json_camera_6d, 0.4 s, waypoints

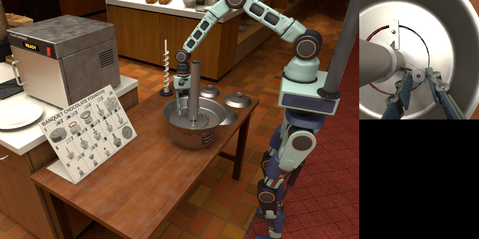R 22 -46 1510, 2 94 34, -99 7 -13, 31. Base. Camera 923, 1 -84 -54
{"arm": {"position": [0.022, -0.046, 1.510], "rotation": [0.142, 0.336, -0.931, -0.990, 0.069, -0.126], "gripper": 0.031}, "base": [0.000, 0.000, 0.000]}

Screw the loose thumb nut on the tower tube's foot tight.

{"arm": {"position": [0.021, -0.045, 1.509], "rotation": [0.503, 0.269, -0.821, -0.858, 0.271, -0.437], "gripper": 0.031}, "base": [0.000, 0.000, 0.000]}
